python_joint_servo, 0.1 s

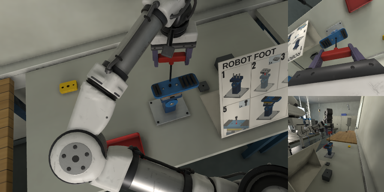R joints -45 107 64 111 -116 -107 140, 631 -96 300, 0 0 -100, 55 84 0, 75. Torso joints 606. Base. Camera 330 163 785, 45 -23 -86, -57 -82 -8
arm.servo_j([-0.789, 1.859, 1.118, 1.932, -2.019, -1.869, 2.445])
arm.gripper.move(0.075)
torso.move(0.606)
base.move(0.000, 0.000, 0.000)

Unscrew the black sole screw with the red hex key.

arm.servo_j([-0.791, 1.849, 1.125, 1.943, -2.009, -1.863, 2.443])
arm.gripper.move(0.066)
